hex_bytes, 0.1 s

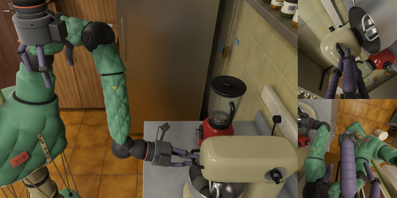R -241 320 508, 0 100 0, -70 0 -71, 102. L 151 667 517, 96 27 0, -27 96 0, 18. Camera 949, 0 62 79, 100 0 0

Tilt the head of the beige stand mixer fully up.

800800800800800800003800800800800800800E0A
